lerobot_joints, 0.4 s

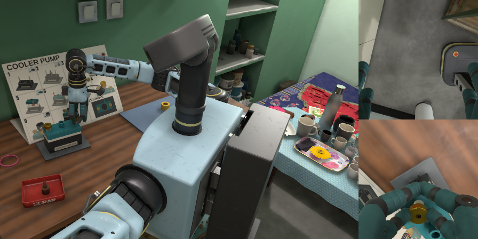R joints 79 38 -71 81 -101 101 100, 548 -207 119, 0 0 -100, -52 86 -1, 0, tips 18 -1 130, 19 7 130, -19 16 130, -19 -16 130. L joints 30 119 -26 111 -64 88 -83, 337 472 221, 0 0 -100, 0 -100 0, 112, tips 19 66 131, 19 -66 131, -19 -66 131, -19 66 131. Torso joints 636. Base. Camera -160 576 811, 32 -78 -55, -89 -44 11
{"right_j1.pos": 79.2, "right_j2.pos": 37.8, "right_j3.pos": -71.0, "right_j4.pos": 81.2, "right_j5.pos": -100.9, "right_j6.pos": 100.6, "right_j7.pos": 99.7, "right_grip.pos": 0, "right_thumb_x.pos": 18.4, "right_thumb_y.pos": -1.5, "right_thumb_z.pos": 129.8, "right_index_x.pos": 18.6, "right_index_y.pos": 7.0, "right_index_z.pos": 130.0, "right_middle_x.pos": -18.6, "right_middle_y.pos": 16.0, "right_middle_z.pos": 129.9, "right_ring_x.pos": -18.6, "right_ring_y.pos": -15.7, "right_ring_z.pos": 130.3, "left_j1.pos": 30.5, "left_j2.pos": 119.1, "left_j3.pos": -26.3, "left_j4.pos": 111.4, "left_j5.pos": -64.1, "left_j6.pos": 87.6, "left_j7.pos": -83.3, "left_grip.pos": 100, "left_thumb_x.pos": 18.6, "left_thumb_y.pos": 66.1, "left_thumb_z.pos": 131.0, "left_index_x.pos": 18.6, "left_index_y.pos": -66.1, "left_index_z.pos": 131.0, "left_middle_x.pos": -18.6, "left_middle_y.pos": -66.1, "left_middle_z.pos": 131.0, "left_ring_x.pos": -18.6, "left_ring_y.pos": 66.1, "left_ring_z.pos": 131.0, "t1.pos": 635.6, "forward.pos": 0.0, "left.pos": 0.0, "turn_left.pos": 0.0}

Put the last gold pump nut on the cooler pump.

{"right_j1.pos": 78.6, "right_j2.pos": 36.9, "right_j3.pos": -70.1, "right_j4.pos": 81.1, "right_j5.pos": -101.4, "right_j6.pos": 101.2, "right_j7.pos": 119.1, "right_grip.pos": 0, "right_thumb_x.pos": 18.4, "right_thumb_y.pos": 7.6, "right_thumb_z.pos": 125.2, "right_index_x.pos": 18.6, "right_index_y.pos": -7.4, "right_index_z.pos": 122.2, "right_middle_x.pos": -18.6, "right_middle_y.pos": 2.2, "right_middle_z.pos": 124.0, "right_ring_x.pos": -18.6, "right_ring_y.pos": -1.7, "right_ring_z.pos": 124.2, "left_j1.pos": 30.4, "left_j2.pos": 119.1, "left_j3.pos": -26.3, "left_j4.pos": 111.3, "left_j5.pos": -64.1, "left_j6.pos": 87.6, "left_j7.pos": -83.3, "left_grip.pos": 100, "left_thumb_x.pos": 18.6, "left_thumb_y.pos": 66.1, "left_thumb_z.pos": 131.0, "left_index_x.pos": 18.6, "left_index_y.pos": -66.2, "left_index_z.pos": 131.0, "left_middle_x.pos": -18.6, "left_middle_y.pos": -66.2, "left_middle_z.pos": 131.0, "left_ring_x.pos": -18.6, "left_ring_y.pos": 66.2, "left_ring_z.pos": 131.0, "t1.pos": 635.5, "forward.pos": 0.1, "left.pos": 0.0, "turn_left.pos": 0.0}
